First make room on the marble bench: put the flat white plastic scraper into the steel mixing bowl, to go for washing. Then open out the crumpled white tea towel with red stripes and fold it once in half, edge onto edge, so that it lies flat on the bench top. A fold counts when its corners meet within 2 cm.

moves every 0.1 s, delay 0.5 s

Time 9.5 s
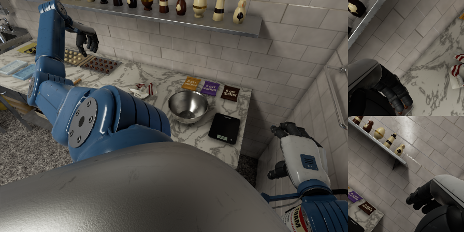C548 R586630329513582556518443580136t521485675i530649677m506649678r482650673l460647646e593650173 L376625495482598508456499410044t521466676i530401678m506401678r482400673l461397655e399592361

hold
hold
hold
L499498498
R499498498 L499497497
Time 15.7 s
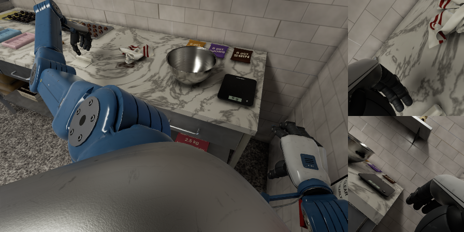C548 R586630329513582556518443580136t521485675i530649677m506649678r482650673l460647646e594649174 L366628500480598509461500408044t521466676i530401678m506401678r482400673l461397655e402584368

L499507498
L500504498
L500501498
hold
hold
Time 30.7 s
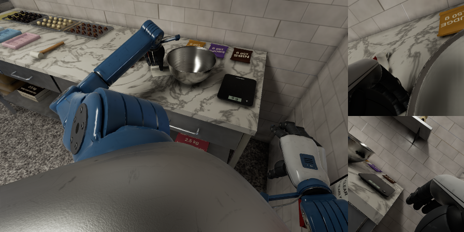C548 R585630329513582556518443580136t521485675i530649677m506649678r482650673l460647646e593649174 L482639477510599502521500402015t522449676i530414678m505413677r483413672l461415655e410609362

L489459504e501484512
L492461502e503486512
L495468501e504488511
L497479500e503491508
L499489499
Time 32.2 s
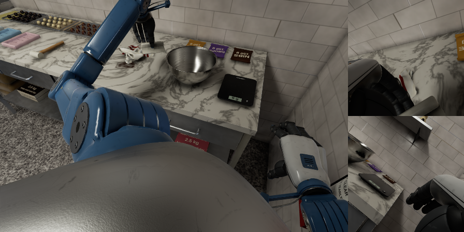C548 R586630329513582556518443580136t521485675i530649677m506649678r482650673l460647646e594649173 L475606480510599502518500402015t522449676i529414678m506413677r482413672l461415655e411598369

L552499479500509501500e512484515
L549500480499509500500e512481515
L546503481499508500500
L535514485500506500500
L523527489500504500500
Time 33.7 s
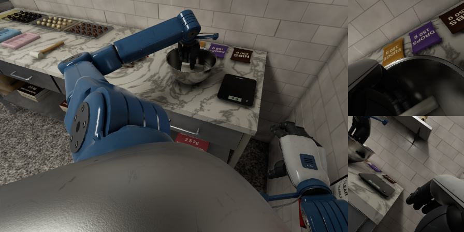C548 R585630329513582556518443580136t521485675i530649677m506649678r482650673l460647646e593649174 L526629461503600499487500401015t522449676i529414678m506413677r482413672l461415655e419587382

hold
Lt501476492m500508497r500504499
hold
Lt501482494i500512496m500506497r500504499
L500501498t500494498i500504499m500502499r500501499
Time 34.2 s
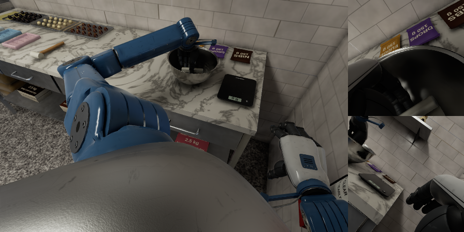C548 R585630329513582556518443580136t521485675i530649677m506649678r482650673l460647646e593649174 L526633461504600499487500401015t521449676i529413678m506412678r482412673l461415655e419589380

L500500498t500501500i500499500m501500500r501500500
Lm500499500r500499500l500499500
Lt500501500i500499500r500499500l500498500
Lm500499500l500498500
L499495499t501503500i500497500m500497500r500497500l500496500
L499478499t501510500i500493500m500494500r500494500l500491500
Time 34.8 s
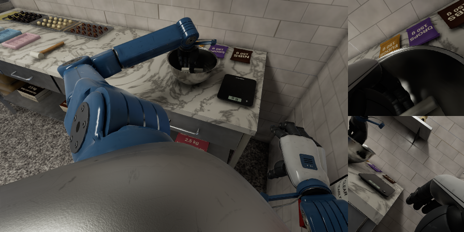C548 R585630329513582556518443580136t521485675i530649677m506649678r482650673l460647646e593649174 L526634461504600499487500401015t521449676i530413678m506412678r482411673l461415655e419589380

L500458499t501511500r500494500l500491500
L500448499t500507500i500497500r500497500e506485510
L498448499i500501500m500501500r500501500
L493454503500502501500
L486461509500504502500
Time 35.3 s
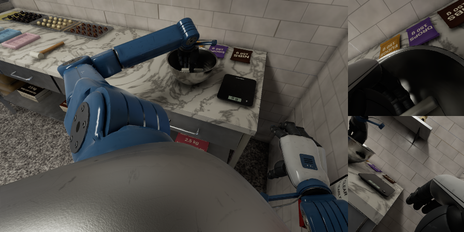C548 R585630329513582556518443580136t521485675i530649677m506649678r482650673l460647646e593649174 L526633461504600500487500401020t521451676i530410678m506409678r482409673l461412655e418589380

L478471515500506502500
L475478517500507502500
L478486514500506502500e497498499
L484491509500504502500
L492495503501502501500
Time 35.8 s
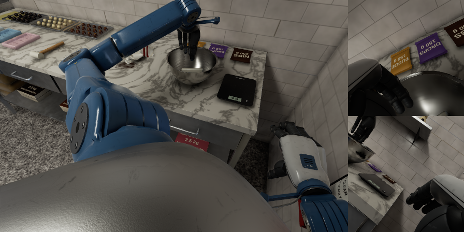C548 R585630329513582556518443580136t521485675i530649677m506649678r482650673l460647646e593649174 L525610462504600501486501401035t521461676i530406678m506405678r482405673l461403655e421585383

hold
hold
L499499499500500500500
hold
Li500499500
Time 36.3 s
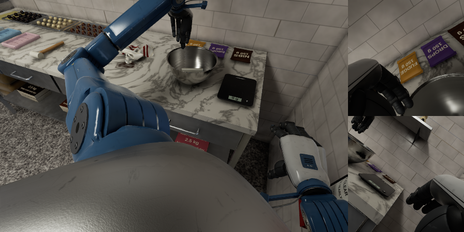C548 R585630329513582556518443580136t521485675i530649677m506649678r482650673l460647646e593649174 L514600469500600500475500403034t521461676i530406678m506406678r482405673l461403655e420584383

Lt500506502i500492502m500505496r500502499
Lt499522504i497474504m501522480r501517490l502507498
Lt500538502i494463501m502533453r503533466l507531483
Lt501539498i493459495m502521447r504534439l510542455
Lt501531495i495473494m502506460r503515443l505527443
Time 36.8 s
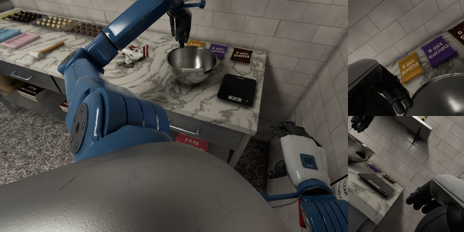C548 R585630329513582556518443580136t521485675i530649677m506649678r482650673l460647646e593649174 L513600470500600500475500403034t521461676i530406678m506406678r482405673l461403655e420585383

Lm501501481r501503468l502508457
Lm500502491r500500490l500499482
Lm500500493r500500497
Lr500500497l500500497
Lr500500497
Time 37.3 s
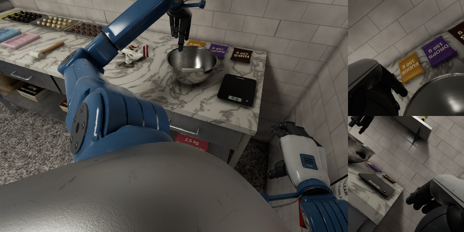C548 R585630329513582556518443580136t521485675i530649677m506649678r482650673l460647646e593649174 L513600470500600500475500403077t521499679i524365680m508439629r486441632l469438632e420585383

Lr500500497l500500497
Lr500500497l500500498
Ll500499498
Lr500499498
hold
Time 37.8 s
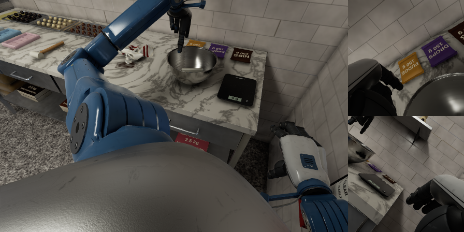C548 R585630329513582556518443580136t521485675i530649677m506649678r482650673l460647646e593649174 L513600470500600500475500403100t522516675i521352676m509438606r486444598l470445589e420585383

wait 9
L487501509500502500500t500499500i500508502
L474504519500503500500t500496501i500512502
L468506524500503499500t500493501i500513501
L469506524501503500500t500491501i500510500e495503495
L470505523501504500500t500490500i500509500
L470505522501504500500t500490500i500510500
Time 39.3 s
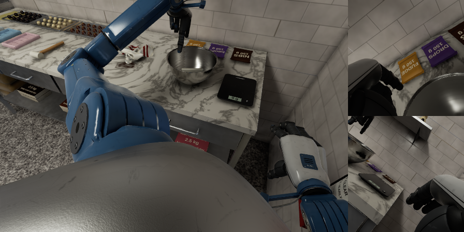C548 R585630329513582556518443580136t521485675i530649677m506649678r482650673l460647646e593649174 L513600470500600500475500403100t522516675i521352676m509438605r486443594l470444585e420585383

L469506523501503500500t500490500i500510500
L470506524501503500500t500490500i500510500
L471507523501503500500t500489500i500510500e500498501
L472509523502503500500t500489500i500511500e499497501
L473513522502503500500t500489500i500511500
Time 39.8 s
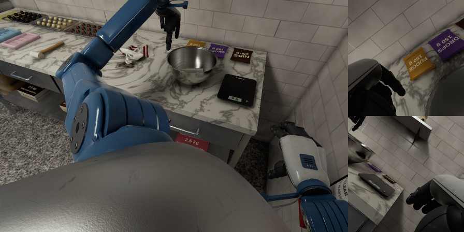C548 R585630329513582556518443580136t521485675i530649677m506649678r482650673l460647646e593649173 L499604482500600500468500405079t522504677i522370678m509438605r486443593l470444585e418588380

L475516522501504500500t500489500i500505500
L476519522501504500500t500489500i500504500
L477520521502503500500t500490500i500504500
L477522521502503500500t500497499i500508499m500500499r499500499l500500499
L479521520502503500500t500501500i499500500m500500501r499500500l501500500
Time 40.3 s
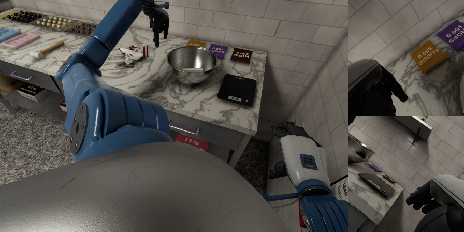C548 R585630329513582556518443580136t521485675i530649677m506649678r482650673l460647646e593649173 L483608496500600499462499408053t522487676i522388678m509438605r486443594l470444585e417588380

L481517518502503500500t499499500i499499500m500500501
L484514515502503501500t500495500i500504500m500499500e508491508
L488510510t501486498i502515498m500500496r500499497l500500497
L492505506t500499500i500499500m500500501r500500501l500501500
L496501502501500500500m500500502r500500501l500500501
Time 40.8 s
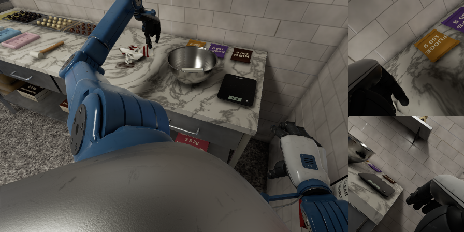C548 R586630329513582556518443580136t521485675i530649677m506649678r482650673l460647646e593649173 L470620508501600499455499411033t522472676i522398678m509438605r486443593l470444584e420587382

hold
hold
hold
L499514500
L498528501
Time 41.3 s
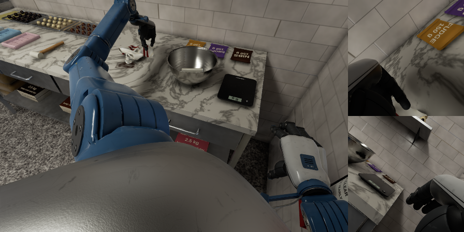C548 R586630329513582556518443580136t521485675i530649677m506649678r482650673l460647646e593649173 L463628516500600500451500413021t522464675i523405677m509438603r486443592l470444583e424584385

L498531501
L499522501
L499512500
L499505498
hold
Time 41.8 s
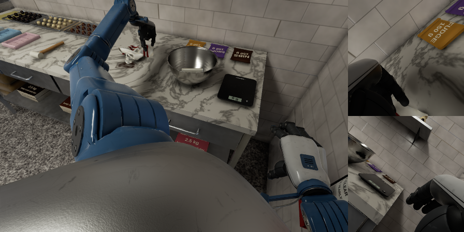C548 R586630329513582556518443580136t521485675i530649677m506649678r482650673l460647646e593649173 L463630517500600500451500413031t521470676i522397678m509438606r486443594l470444585e424584385

hold
Lt500501501
Li499498501
Lt500499501i499499501
L498503497t500495500i500503500
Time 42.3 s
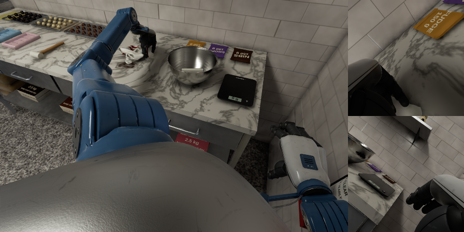C548 R586630329513582556518443580136t521485675i530649677m506649678r482650673l460647646e593649174 L462640518500600501451501413030t521470676i522398677m509438606r486443594l470444585e426587386

L498502497t500494500i500504500
Lt500494500i500505500
L499502498t500494500i500504500
Lt500494499i500505500
Lt501494499i500505500
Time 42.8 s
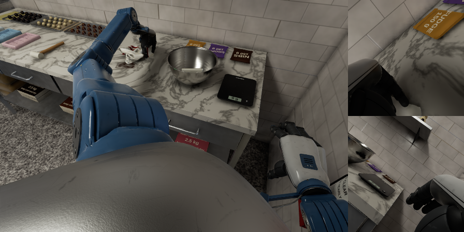C548 R585630329513582556518443580136t521485675i530649677m506649678r482650673l460647646e593649174 L462640519500600500451500413030t521470677i521398678m509438606r486443594l470444585e426587386

Lt501494500i500505500
Lt500497500i500505500
Lt500497500i500505500
Lt500496500i500505500
Lt500496500i501505500
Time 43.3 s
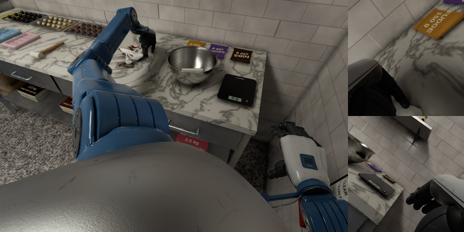C548 R585630329513582556518443580136t521485675i530649677m506649678r482650673l460647646e593649174 L462640518500600500451500413022t521464677i521403678m509438606r486443594l470444585e426587386

Lt500496500i501506500
Lt500496500i501505500
Lt500496500i500505500
Lt499496500i500505500
Lt499495500i500505500
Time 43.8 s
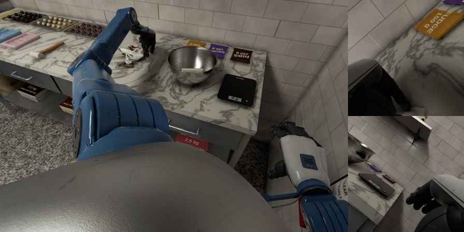C548 R585630329513582556518443580136t521485675i530649677m506649678r482650673l460647646e593649174 L462640518500600501451501413012t522457677i522409678m509438606r486443594l470444585e426587385

Lt500495500i501506500
Lt500495500i501506500
Lt500495500i501506500
Lt500495500i501506500
Lt500494499i501507498
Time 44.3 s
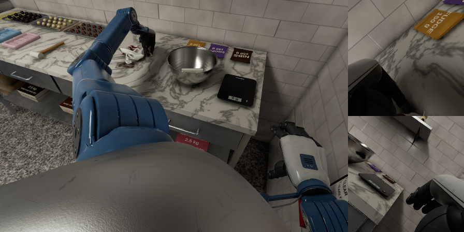C548 R585630329513582556518443580136t521485675i530649677m506649678r482650673l460647646e593649174 L462640518501600501451501413002t522451677i522417678m509438606r486443594l470444585e426587385

Lt500493499i500504499
L498502498t500492497i501509497m500500499r500500499l501500499
Lt501485495i502515495m500501495r500500496l501500496
Lt502481494i504521493r500500496
Lt502481494m500500495r500500496l501499496
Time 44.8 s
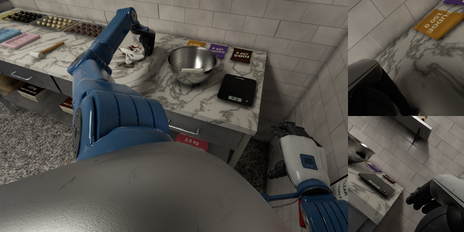C548 R585630329513582556518443580136t521485675i530649677m506649678r482650673l460647646e593649174 L462640518500600501451501413000t521445677i523424679m509438606r486443594l470444585e426587385

Lm500500495r500500496l501499496
Lm500500496r500499496
Lm500500496r500499496l500499497
Lm500500496r500499496l500499497
Lm500500496r500499496l500499497
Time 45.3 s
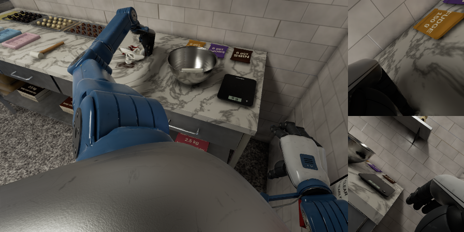C548 R585630329513582556518443580136t521485675i530649677m506649678r482650673l460647646e593649174 L462640518500600500451500413000t521445677i523424679m509439602r486443590l470444581e426587386

Lm500499496r500499496l500499497
Lm500499497r499499497
Lm500498498r499498498l500499498
Lm500498498
Lm500499499r500498499
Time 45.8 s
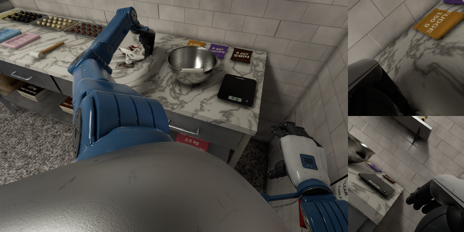C548 R586630329513582556518443580136t521485675i530649677m506649678r482650673l460647646e593649174 L462640518500600500451500413000t522445678i525425679m509438594r486442584l470442576e426587386

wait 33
L499486497e499492502
L499469497
L501456497502500499500
L501454496503499499500
L502452494504497498500
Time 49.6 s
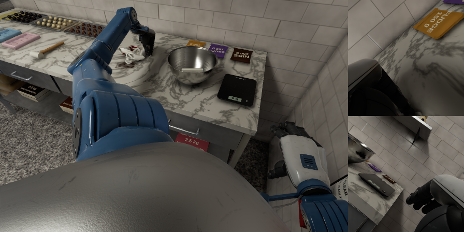C548 R586630329513582556518443580136t521485675i530649677m506649678r482650673l460647646e593649174 L462640518500600500451500413000t522445677i525425679m509436589r486439579l469441572e426587386

L503449493505496498500
L503448493506496498500e494497498
L503447493506496497500e495496498
L502448493506495497500e497496499
L503447492507495497500e499498500
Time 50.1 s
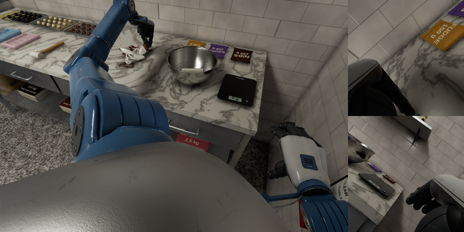C548 R586630329513582556518443580136t521485675i530649677m506649678r482650673l460647646e593649173 L462625518501600503452503413000t522445678i525425679m509436589r486439579l469441572e423584385

L504447492507496497500e500497501
L504446492507496497500e501494503
L503446492507495497500e502492504
L504447492507495497500e503491505
L508448492507496497500
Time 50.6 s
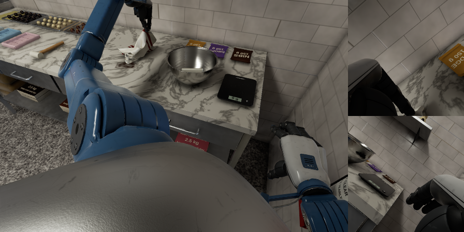C548 R586630329513582556518443580136t521485675i530649677m506649678r482650673l460647646e593649173 L464598515506599515460516410000t522445678i525425679m509436589r486439579l469441572e419585382

L512449490507496498500
L515450489507495499500
L518451488507495499500
L520452488507496499500e506485508
L520453488508496499500e505483508
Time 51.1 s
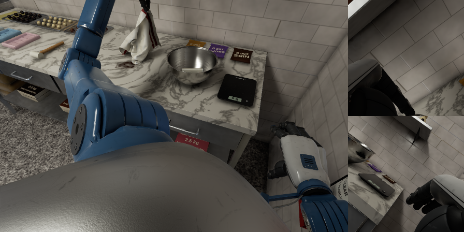C548 R586630329513582556518443580136t521485675i530649677m506649678r482650673l460647646e593649173 L466570513510595530470531410000t521445678i525425679m509436589r486439579l469441572e419584382

L520452488508496499500
L520453487507496499500
L521453487507496499500
L520453488507496498500
L520452488508496498500
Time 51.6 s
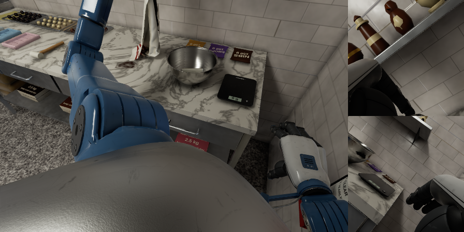C548 R586630329513582556518443580136t521485675i530649677m506649678r482650673l460647646e593649173 L474544508510590543478544413000t521445678i525425679m509436589r486439579l469441572e422578386

L520453488508496499500
L519456488507496499500
L517460489506496499500
L512470491505497499500
L507480494504498500500
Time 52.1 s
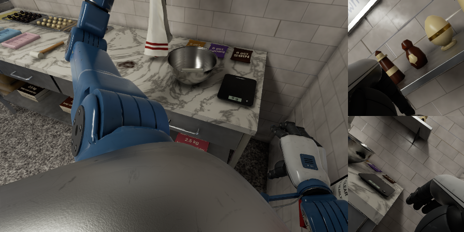C548 R585630329513582556518443580136t521485675i530649677m506649678r482650673l460647646e593649173 L485518503509583556487556419000t521445678i525425679m509436589r486439579l469441572e427569391

L503490497
hold
hold
hold
hold
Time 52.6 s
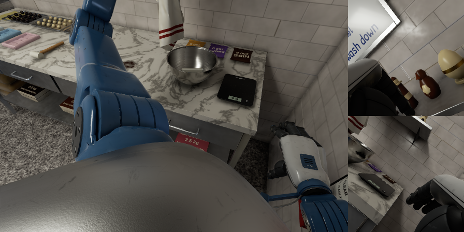C548 R585630329513582556518443580136t521485675i530649677m506649678r482650673l460647646e593649174 L495496499506575566494566425000t521445678i525425679m509436589r486439579l469441572e433558395

hold
L499498497
hold
hold
hold
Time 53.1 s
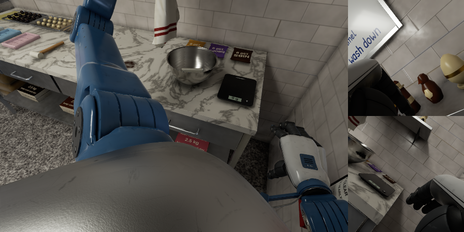C548 R585630329513582556518443580136t521485675i530649677m506649678r482650673l460647646e593649173 L496494498505574567494567426000t521445678i525425679m509436589r486439579l469441572e434557395

hold
hold
hold
hold
hold
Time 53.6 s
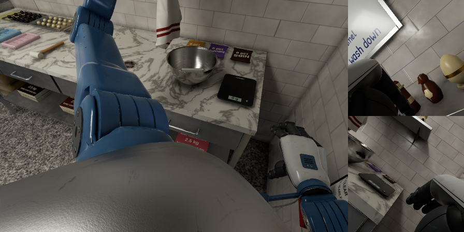C548 R585630329513582556518443580136t521485675i530649677m506649678r482650673l460647646e593649173 L496494498505574567494567426000t521445678i525425679m509436589r486439579l469441572e434557395

hold
hold
hold
hold
hold
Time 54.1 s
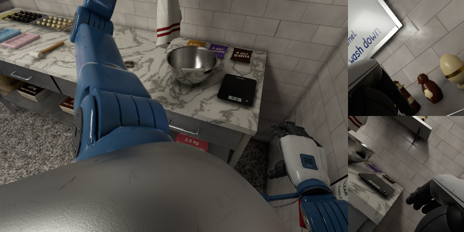C548 R585630329513582556518443580136t521485675i530649677m506649678r482650673l460647646e593649173 L496494498505574567494567426000t521445678i525425679m509436589r486439579l469441572e434557395

hold
hold
hold
hold
hold
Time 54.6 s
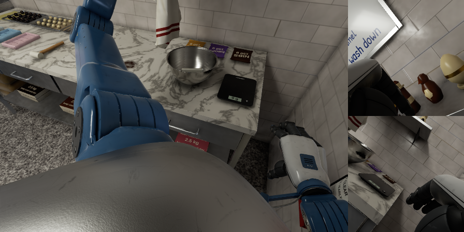C548 R585630329513582556518443580136t521485675i530649677m506649678r482650673l460647646e593649173 L496494498505574567494567426000t521445678i525425679m509436589r486439579l469441572e434557395

hold
hold
hold
hold
hold
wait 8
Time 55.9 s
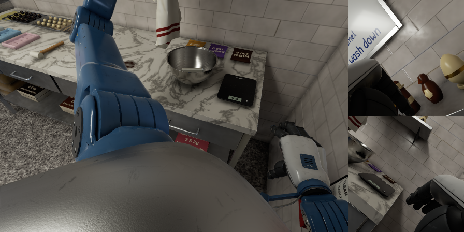C548 R585630329513582556518443580136t521485675i530649677m506649678r482650673l460647646e593649173 L496494498505574567494567426000t521445678i525425679m509436589r486439579l469441572e434557395

hold
hold
hold
hold
hold
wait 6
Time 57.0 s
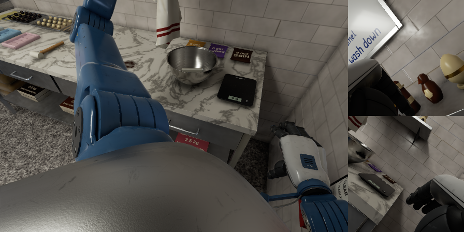C548 R585630329513582556518443580136t521485675i530649677m506649678r482650673l460647646e593649173 L496494498505574567494567426000t521445678i525425679m509436589r486439579l469441572e434557395

hold
hold
hold
hold
hold
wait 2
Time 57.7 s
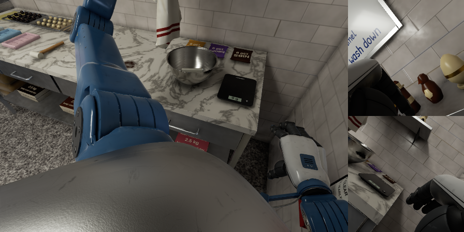C548 R585630329513582556518443580136t521485675i530649677m506649678r482650673l460647646e593649173 L496494498505574567494567426000t521445678i525425679m509436589r486439579l469441572e434557395

hold
hold
hold
hold
hold
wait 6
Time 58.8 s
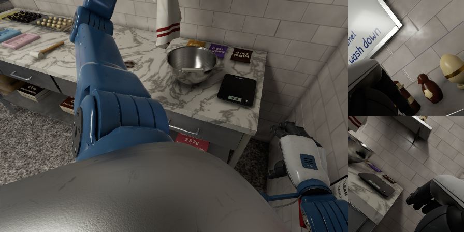C548 R585630329513582556518443580136t521485675i530649677m506649678r482650673l460647646e593649173 L496494498505574567494567426000t521445678i525425679m509436589r486439579l469441572e434557395

L481444491510500499500
L469407486516500498500
L491474491504500499500e499492501
L518558503491500501500
L506526506498499501500
L481448497510499499500
R499497498 L494479492502501499500
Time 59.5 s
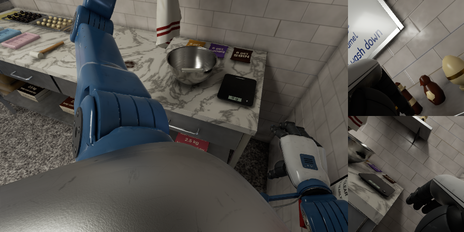C548 R585630329513582556518443580136t521485675i530649677m506649678r482650673l460647646e593649173 L493486498505570571494571430000t521445678i525425679m509436589r486439579l469441572e434555395

L517553498490500501500
R500500498 L504516502499499501500
L481442495510500499500
R499498500 L494480493502501499500e500491501
L520563501488500501500e489516495
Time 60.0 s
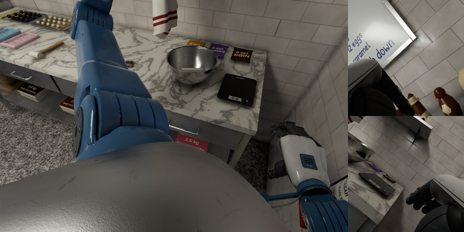C548 R585630329513582556518443580136t521485675i530649677m506649678r482650673l460647646e593649173 L489475497506565575495576435000t521445678i525425679m509436589r486439579l469441572e435552395

R500500498 L522572509488499501500
L509528506
R499498500
L498494495
hold
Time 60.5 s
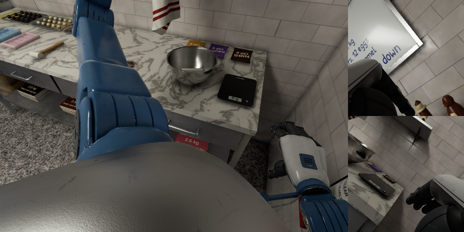C548 R585630329513582556518443580136t521485675i530649677m506649678r482650673l460647646e593649174 L490476496507567574495575434000t521445678i525425679m509436589r486439579l469441572e436552396

R499499499
hold
R500499500
L499499499
L499499499
